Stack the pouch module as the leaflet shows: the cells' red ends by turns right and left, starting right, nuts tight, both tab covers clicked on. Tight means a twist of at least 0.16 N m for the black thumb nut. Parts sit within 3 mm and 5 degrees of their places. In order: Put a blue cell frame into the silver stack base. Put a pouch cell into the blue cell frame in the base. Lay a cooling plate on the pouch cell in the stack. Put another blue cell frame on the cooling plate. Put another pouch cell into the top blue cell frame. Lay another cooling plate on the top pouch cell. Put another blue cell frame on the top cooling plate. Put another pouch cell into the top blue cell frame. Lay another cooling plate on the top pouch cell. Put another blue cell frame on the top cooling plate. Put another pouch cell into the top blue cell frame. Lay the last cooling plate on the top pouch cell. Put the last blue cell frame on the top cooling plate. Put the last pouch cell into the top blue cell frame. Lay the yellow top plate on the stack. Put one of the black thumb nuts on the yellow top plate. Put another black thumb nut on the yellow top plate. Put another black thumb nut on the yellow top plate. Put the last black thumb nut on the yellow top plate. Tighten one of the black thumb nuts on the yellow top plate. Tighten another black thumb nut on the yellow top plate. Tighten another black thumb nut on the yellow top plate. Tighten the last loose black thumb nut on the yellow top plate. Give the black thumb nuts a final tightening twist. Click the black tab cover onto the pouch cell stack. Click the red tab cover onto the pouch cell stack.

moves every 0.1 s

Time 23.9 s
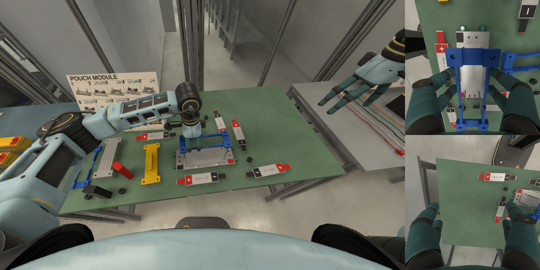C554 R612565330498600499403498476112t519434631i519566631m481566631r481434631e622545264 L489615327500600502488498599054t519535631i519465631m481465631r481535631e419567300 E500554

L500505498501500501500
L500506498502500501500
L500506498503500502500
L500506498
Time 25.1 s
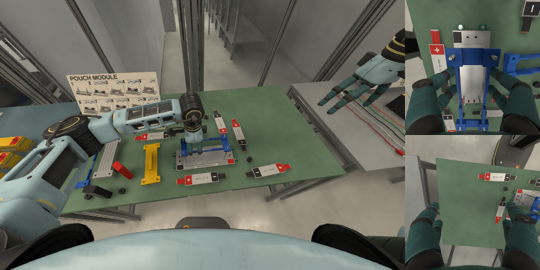C554 R612565330498600499403498476112t519434631i519566631m481566631r481434631e622545264 L490622327497600505488495599054t519535631i519465631m481465631r481535631e420570300 E500554

hold
hold
L499502499
L499511499499500499500
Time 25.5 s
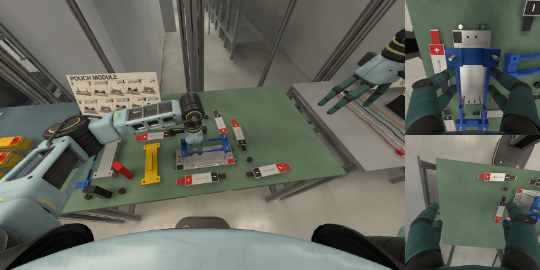C554 R612565330498600499403498476112t519434631i519566631m481566631r481434631e622545264 L490623326498600505488495599054t519535631i519465631m481465631r481535631e420570300 E500554

L499522500497500498500
L499531500
L499534499498500499500
L499534499
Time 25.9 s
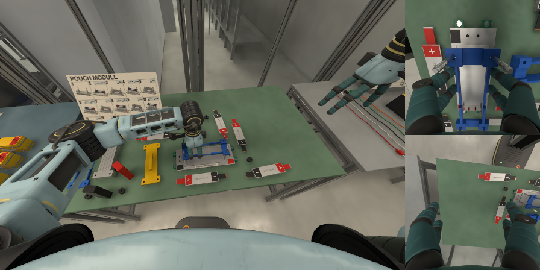C554 R612565330498600499403498476112t519434631i519566631m481566631r481434631e622545264 L490633327499600502488498599054t519535631i519465631m481465631r481535631e420573299 E500554

L498533499
L498532500
L498531500
L498525500
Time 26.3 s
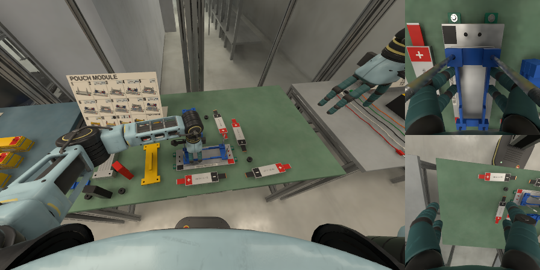C554 R612565330498600499403498476112t519434631i519566631m481566631r481434631e622545264 L490643327499600502488498599054t519535631i519465631m481465631r481535631e421578297 E500554

L498517499t500491499i500516497m500516497r500484497
L498509498t500497500i500505500m500505500r500495500
Lt500501500i500499500m500499500r500501500
Lt500503500i500497500m500497500r500503500
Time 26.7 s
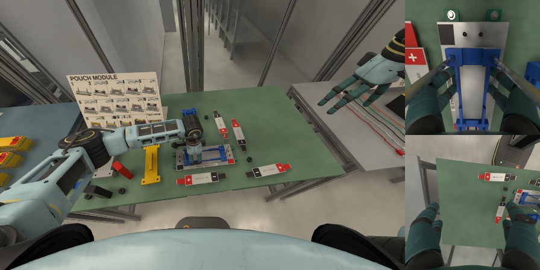C554 R612565330498600499403498476112t519434631i519566631m481566631r481434631e622545264 L490646327499600502488498599057t519537631i519463631m481463631r481537631e421579297 E500554

Lt500505500i500495500m500495500r500505500
Lt500507500i500493500m500493500r500508500
Lt500507500r500508500
L499501500t500503500i500497500m500497500r500508500
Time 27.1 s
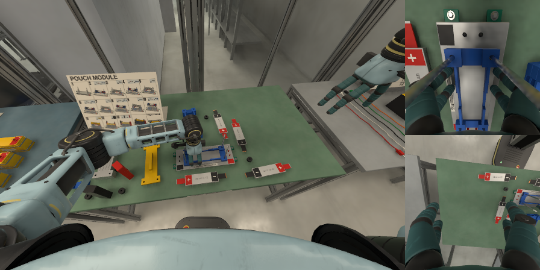C554 R612565331498600499403498476112t519434631i519566631m481566631r481434631e622545264 L489647327499600502488498599069t519544631i519458631m481458631r481543631e421579296 E500554

L499498499r500504500
L500489499m500499500r500501500
L500478498t500499500i500498500r500498500
L498460497i500499500
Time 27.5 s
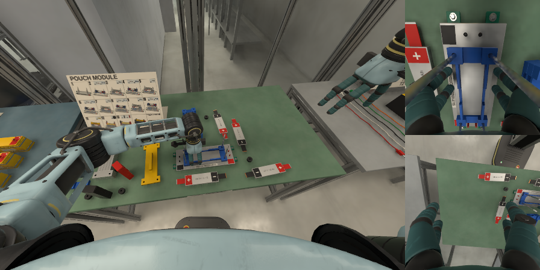C554 R612565330498600499403498476112t519434631i519566631m481566631r481434631e622545264 L490643327499600502488498599070t519543631i519457631m481457631r481545631e421578297 E500554

L497445496
L497433496
L498428496t500495500i500504500m500505500r500495500
L500436494
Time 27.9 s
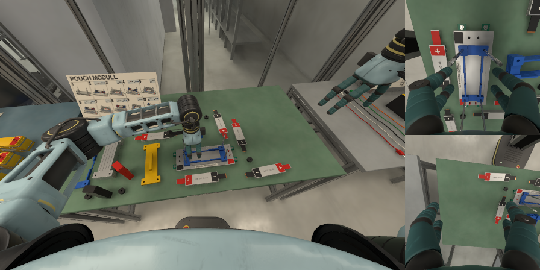C554 R612565330498600499403498476112t519434631i519566631m481566631r481434631e622545264 L489622326500600503488497599066t519541631i519458631m481459631r481542631e418571299 E500554

L502451489t500495500i500504500r500495500
L505475481t500497500i500505500m500504500r500496500
L508495475t500496500i500505500m500505500r500494500
L508511472t500499500i500503500m500502500r500498500
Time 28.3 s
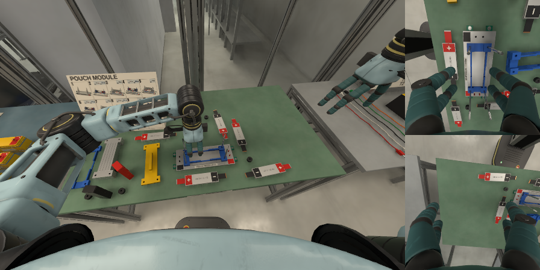C554 R612565330498600499403498476112t519434631i519566631m481566631r481434631e622545264 L491614320499600502488497599056t519536631i519463631m481464631r481536631e419567300 E500554

L507520472
L507525473
L507527474
L508527476
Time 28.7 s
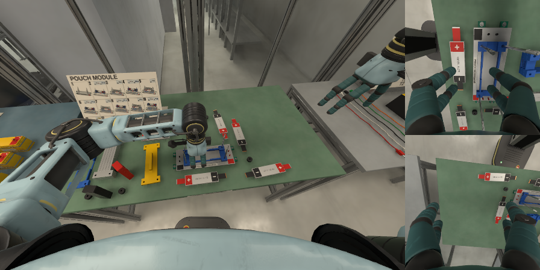C554 R612565330498600499403498476112t519434631i519566631m481566631r481434631e622545264 L494622312499600502488498599056t519536631i519464631m481464631r481536631e420572299 E500554

L508528476
L507529476
L505530475
L504531477
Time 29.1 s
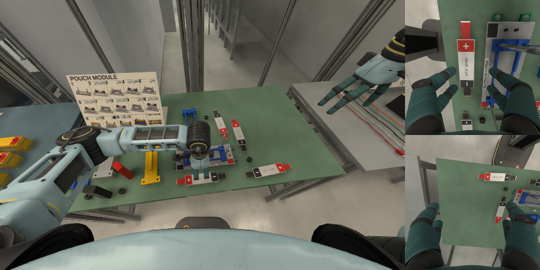C554 R612565330498600499403498476112t519434631i519566631m481566631r481434631e622545264 L496632304499600502488498599056t519536631i519464631m481464631r481536631e421577298 E500554

L504530481
L502522487
L501512493
hold
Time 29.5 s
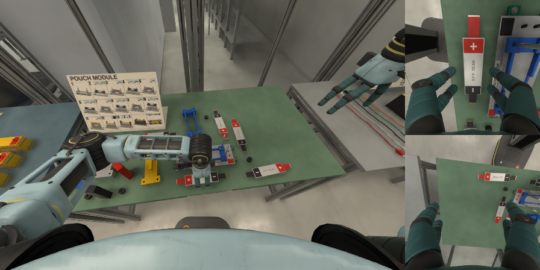C554 R612565331498600499403498476112t519434631i519566631m481566631r481434631e622545264 L497639300499600502488498599056t519536631i519464631m481464631r481536631e422581296 E500554

hold
hold
L500507499501500500500
L500515499
L501523499
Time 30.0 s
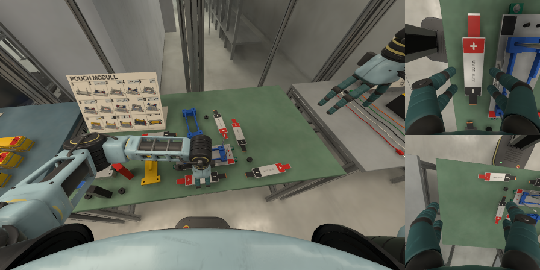C554 R612565331498600499403498476112t519434631i519566631m481566631r481434631e622545264 L498641300499600503488497599056t519536631i519464631m481464631r481536631e423581296 E500554

L501526499
L500524499
L499520500
L499512500
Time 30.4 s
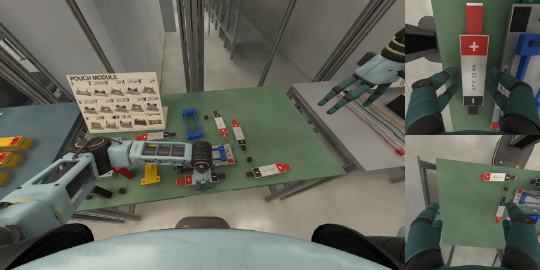C554 R612565331498600499403498476112t519434631i519566631m481566631r481434631e622545264 L498649300499600503488497599056t519536631i519464631m481464631r481536631e424584294 E500554

hold
hold
Lt500495500i500505500m500505500r500495500
hold
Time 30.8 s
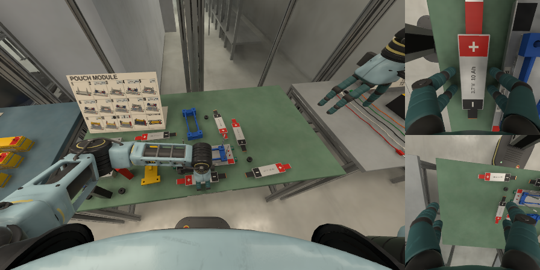C554 R612565331498600499403498476112t519434631i519566631m481566631r481434631e622545264 L498650301499600503488497599055t519535631i519464631m481464631r481536631e424585294 E500554

Lt500495500i500505500m500505500r500495500
Lt500495500i500505500m500505500r500495500
Lt500495500i500506500m500505500r500495500
Lt500501500m500505500r500495500
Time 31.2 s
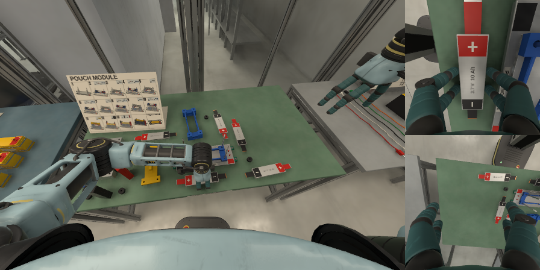C554 R612565331498600499403498476112t519434631i519566631m481566631r481434631e622545264 L498650301499600503488497599043t519529631i519470632m481470631r481530631e424585294 E500554

Lt500499500i500502500m500502500r500498500
Lt500493499i500509498m500510498r500491498
Lt500488497i500517495m500517495r500483495
Lt500486496i500522493m500522493r500478493
hold
Lr500480495
Lm500520494
L499492499500501500500
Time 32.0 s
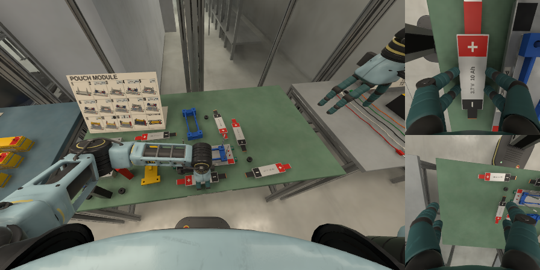C554 R612565331498600499403498476112t519434631i519566631m481566631r481434631e622545264 L498650301499600503488497599040t519528631i519472631m481472631r481528631e424585294 E500554

L500478499500502500500
L500458501500507500500
L501439504500514500500
L501428506500521500500
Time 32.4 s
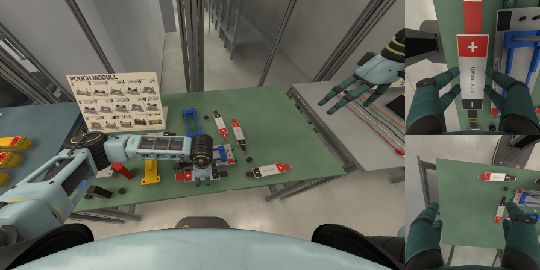C554 R612565330498600499403498476112t519434631i519566631m481566631r481434631e622545264 L498636302499600503498497600040t519528631i519472631m481472631r481528631e423581296 E500554

L500427508500527500500
L499435508500530500500
L499447507500530500500
L499460508500532500500
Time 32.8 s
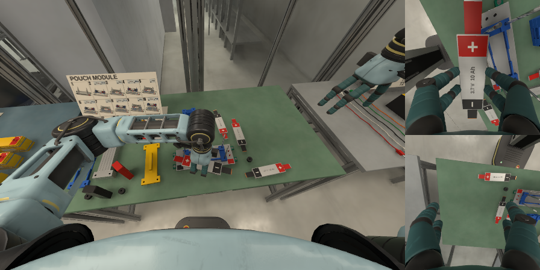C554 R612565330498600499403498476112t519434631i519566631m481566631r481434631e622545264 L499616305501600503530497595040t519528631i519472631m481472631r481528631e423570301 E500554

L500473510500536501500
L500484511500540501500
L501492512500542500500
L500497512500543500500
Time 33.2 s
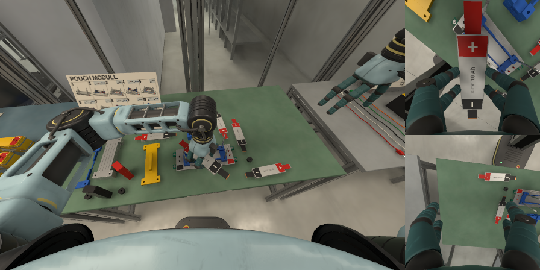C554 R612565330498600499403498476112t519434631i519566631m481566631r481434631e622545264 L500611309501600502568497573040t519528631i519472631m481472631r481528631e424565303 E500554

L500499512500543500500
L499499513500543500500
L500499513500544499500
L500499513500544499500
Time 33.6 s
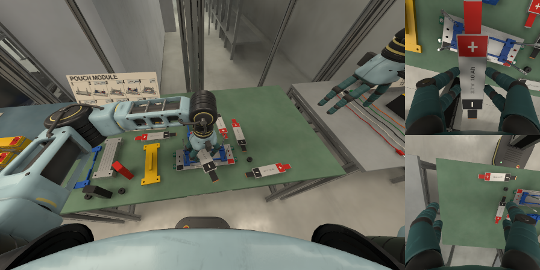C554 R612565330498600499403498476112t519434631i519566631m481566631r481434631e622545264 L501611314502600501595498532040t519528631i519472631m481472631r481528631e425563303 E500554

L501499512501544499500
L500498512501544500500
L500498512501544500500
L500498512500543500500
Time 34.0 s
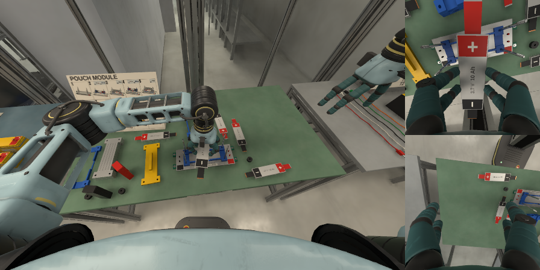C554 R612565330498600499403498476112t519434631i519566631m481566631r481434631e622545264 L502611318502600500598498483040t519528631i519472631m481472631r481528631e425561304 E500554

L500499512500543499500
L500499512500544499500
L500499511500544499500
L500499511501544500500
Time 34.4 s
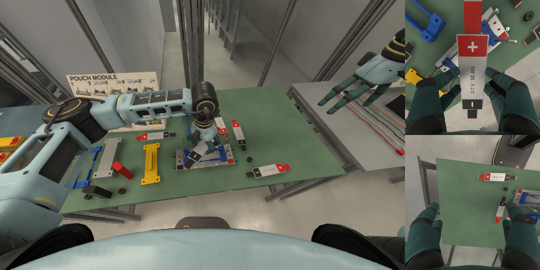C554 R612565330498600499403498476112t519434631i519566631m481566631r481434631e622545264 L503611322503600498578497438040t519528631i519472631m481472631r481528631e426559304 E500554

L500499511501544500500
L501499512501544500500
L500500513500544500500
L500511512500540500500
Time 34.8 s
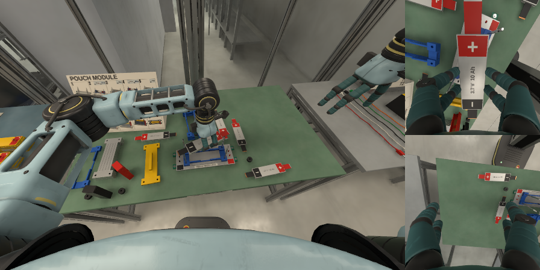C554 R612565330498600499403498476112t519434631i519566631m481566631r481434631e622545264 L503611325501600497539497408040t519528631i519472631m481472631r481528631e428558305 E500554

L500529510500534499500
L500549506500525499500
L500563502
L500564500
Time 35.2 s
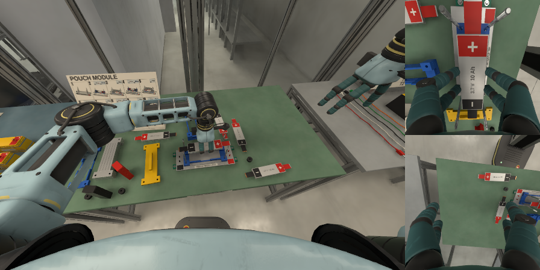C554 R612565330498600499403498476112t519434631i519566631m481566631r481434631e622545264 L504627327501600496513496401040t519528631i519472631m481472631r481528631e430562304 E500554

L499555499501502500500
L499538499
L499521499
hold
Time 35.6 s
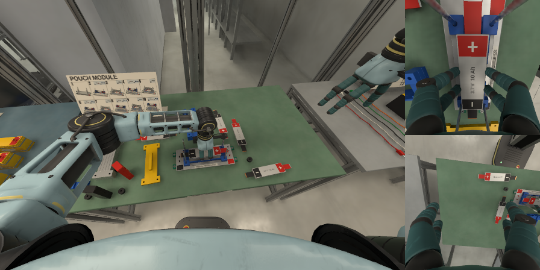C554 R612565330498600499403498476112t519434631i519566631m481566631r481434631e622545264 L504640328500600497512497401040t519528631i519472631m481472631r481528631e431569303 E500554

hold
hold
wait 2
L499501498
L499503498
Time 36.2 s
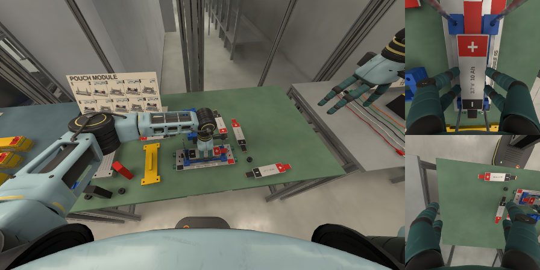C554 R612565330498600499403498476112t519434631i519566631m481566631r481434631e622545264 L504640327501600497512497401040t519528631i519472631m481472631r481528631e431569303 E500554

L498504497
L498505498
L499505498
L499506498
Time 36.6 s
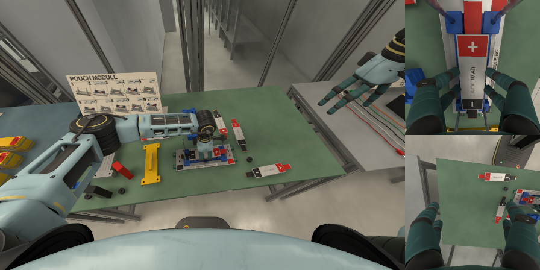C554 R612565330498600499403498476112t519434631i519566631m481566631r481434631e622545264 L504642327501600497512497401040t519528631i519472631m481472631r481528631e431570303 E500554

L499505498
L498505499
L499503499
L499499499
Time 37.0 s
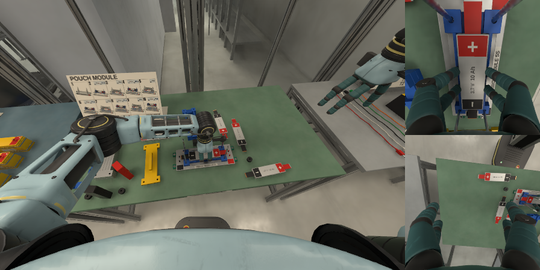C554 R612565330498600499403498476112t519434631i519566631m481566631r481434631e622545264 L504644327500600497512497401040t519528631i519472631m481472631r481528631e432571303 E500554

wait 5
Lt500488497i500519494
Lt500494499i500509498m500509498r500491498
Lt500501500i500499500m500499500r500501500
Lt500502500i500498500m500498500r500502500
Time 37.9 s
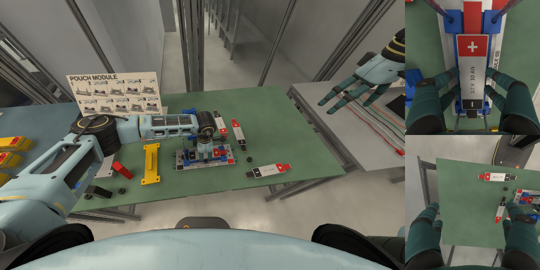C554 R612565330498600499403498476112t519434631i519566631m481566631r481434631e622545264 L504644327501600497512497401042t519529631i519471631m481471631r481529631e432571303 E500554

Lt500504500i500496500m500496500r500504500
Lt500507500i500493500m500493500r500507500
Li500494500m500493500
Lm500496500r500504500
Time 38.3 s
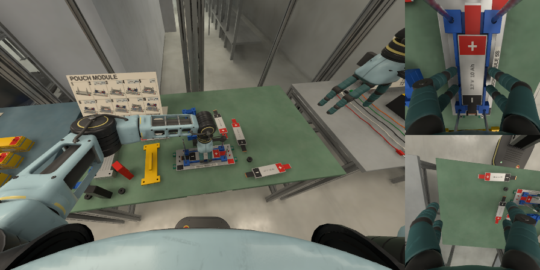C554 R612565330498600499403498476112t519434631i519566631m481566631r481434631e622545264 L504643327501600497512497401054t519535631i519465631m481465631r481535631e432571303 E500554

Lt500501500
hold
hold
L498491498
L497480498
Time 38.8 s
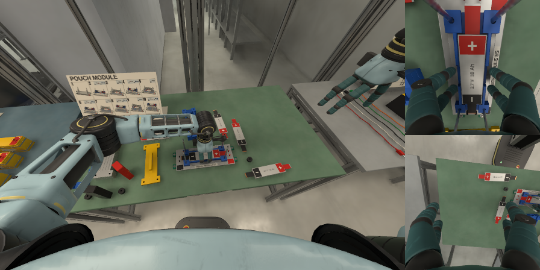C554 R612565330498600499403498476112t519434631i519566631m481566631r481434631e622545264 L503642327501600497512497401057t519537631i519463631m481464631r481536631e431570303 E500554

L495461498500498500500
L492446498500496500500t500506500i500494500m500494500r500506500
L484435500500493500500
L475432502500491500500
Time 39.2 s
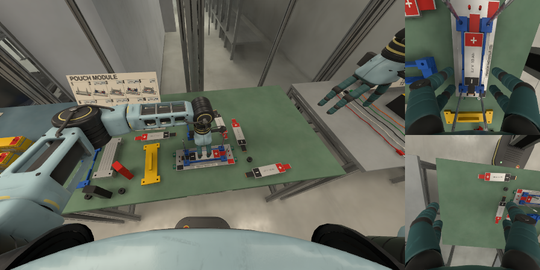C554 R612565330498600499403498476112t519434631i519566631m481566631r481434631e622545264 L500625327501600498517498401066t519541631i519459631m481460631r481541631e427564304 E500554

L467440503500489501500m500497500
L463453503499487501500
L460470502499485501500
L459484501499484500500
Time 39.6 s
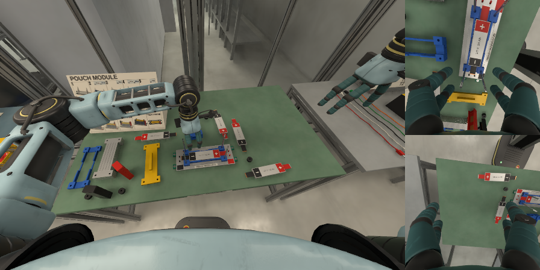C554 R612565330498600499403498476112t519434631i519566631m481566631r481434631e622545264 L489611329502600498531498405068t519542631i519458631m481458631r481542631e417556302 E500554

L459494500499484500500
L458499499500485500500
L458501499500485501500
L457502500500484501500
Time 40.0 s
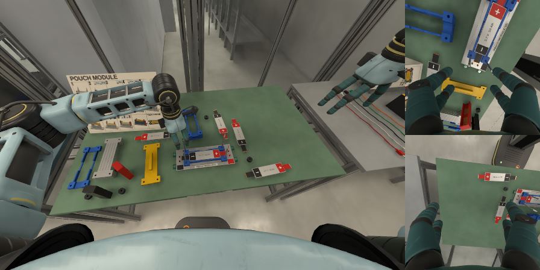C554 R612565330498600499403498476112t519434631i519566631m481566631r481434631e622545264 L476610329502600498547498412068t519542631i519458631m481458631r481542631e406556297 E500554

L456504501499483501500
L455506502499483500500
L458507503500484500500
L460508503500485500500
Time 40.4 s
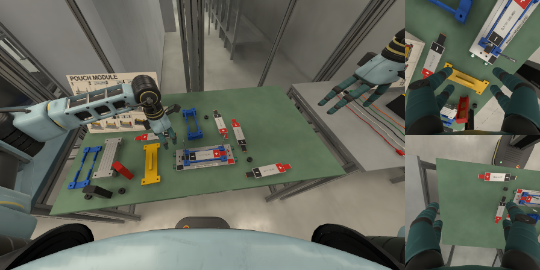C554 R612565330498600499403498476112t519434631i519566631m481566631r481434631e623545264 L462612330503600498563497422068t519542631i519458631m481458631r481542631e396556290 E500554

L461509503500485501500
L461510503500484501500
L459510503500484501500
L458510503500484500500
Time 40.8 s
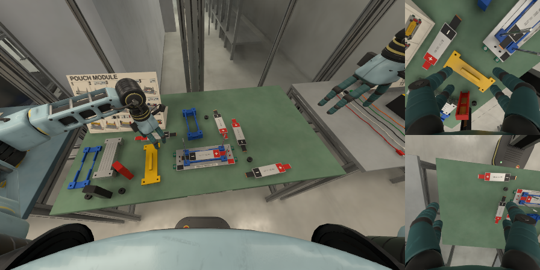C554 R612565330498600499403498476112t519434631i519566631m481566631r481434631e623545264 L449615332502600498576497435068t519542631i519458631m481458631r481542631e390557283 E500554

L458510502500484500500
L459510502500485500500
L459510502500485501500
L459510502500485501500
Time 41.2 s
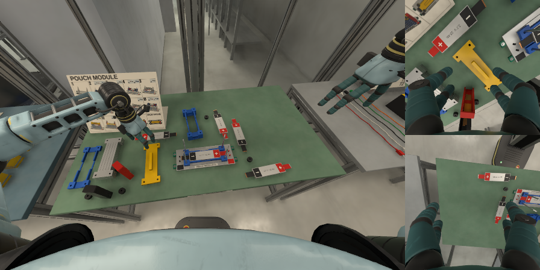C554 R612565330498600499403498476112t519434631i519566631m481566631r481434631e623545264 L436619333503600499586497449068t519542631i519458631m481458631r481542631e384557276 E500554

L458510502500484501500
L457510501500483500500
L458509500501484500500
L458509500501485500500
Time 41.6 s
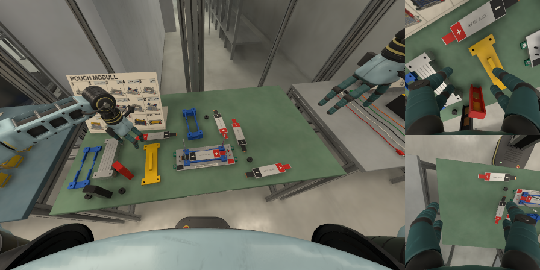C554 R612565330498600499403498476112t519434631i519566631m481566631r481434631e623545264 L422622334503600499594497466068t519542631i519458631m481458631r481542631e380556270 E500554

L460509500501485500500
L460509501500485501500
L460509501500484501500
L458510500500484501500
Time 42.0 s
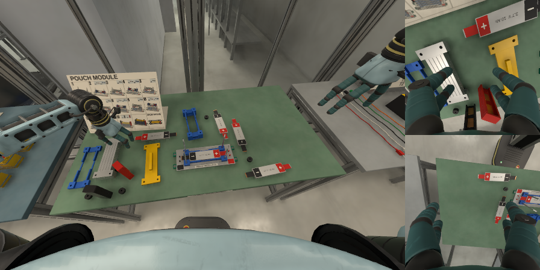C554 R612565331498600499403498476112t519434631i519566631m481566631r481434631e623545264 L408625335503600500598497483068t519542631i519458631m481458631r481542631e378556265 E500554

L458510500500484500500
L458509500500484500500
L460509500500485500500
L461510500500485501500
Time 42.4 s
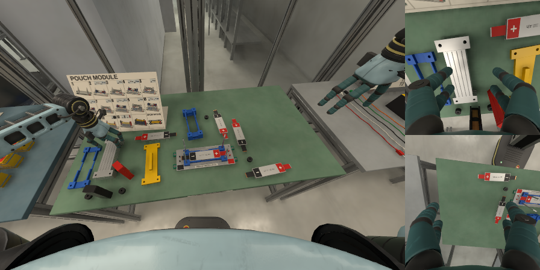C554 R612565331498600499403498476112t519434631i519566631m481566631r481434631e623545264 L395629336503600500600497500068t519542631i519458631m481458631r481542631e377556262 E500554

L467514501501487501500
L475516501501490501500
L485513500
hold
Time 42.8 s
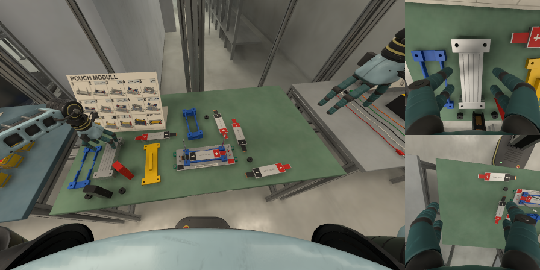C554 R612565331498600499403498476112t519434631i519566631m481566631r481434631e623545264 L387633336503600501599497511068t519542631i519458631m481458631r481542631e377557261 E500554

L497502499
L499500499500499500500
L500500499
hold
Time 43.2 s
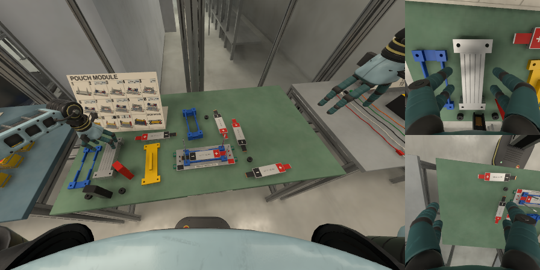C554 R612565331498600499403498476112t519434631i519566631m481566631r481434631e623545264 L386634336503600501599497512068t519542631i519458631m481458631r481542631e377557261 E500554

hold
hold
hold
L501499499
hold
L501499499
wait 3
L500507499
